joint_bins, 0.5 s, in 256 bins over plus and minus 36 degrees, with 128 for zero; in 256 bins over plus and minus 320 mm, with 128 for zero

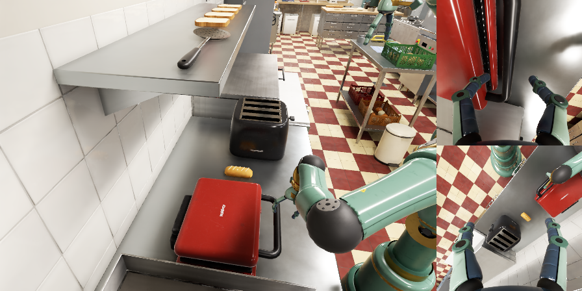R joints 138 6 -85 65 132 -115 -19, 301 33 1472, 0 0 -100, 0 100 0, 83, tips 0 -50 96, 0 49 97. L joints 39 77 -65 129 -129 84 -79, 273 292 1024, 11 24 -97, -68 -69 -25, 47, tips 0 30 97, 0 -29 97. Torso joints 555. Camera -22 748 1609, 67 -48 -57, -58 -82 1

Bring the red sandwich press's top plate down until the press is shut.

128 128 128 128 128 128 128 255 128 128 128 128 128 128 143 134 142 150 152 153 133 255 128 133 128 128 124 128 128
